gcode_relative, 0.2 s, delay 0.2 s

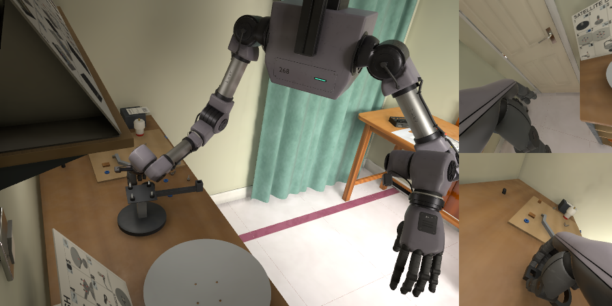R 365 -491 35, 6 -4 -100, -60 -80 -1, 18, tips 14 31 124, 22 63 125, 5 64 125, -11 40 61, -27 38 56. L 461 420 306, 0 0 -100, -98 -20 0, 96, tips 15 12 123, 26 -105 124, 5 -106 125, -16 -106 122, -40 -102 103. Base. Camera 1124 346 857, -76 -42 -50, -53 84 9

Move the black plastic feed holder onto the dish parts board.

T1 G91 G1 X-43.3 Y-31.9 Z5.6 A-0.1 B0.0 C7.3 S2.6
T1 M100 (ring) 0.0 0.5 -1.6
T1 M100 (little) 0.0 1.0 -1.6
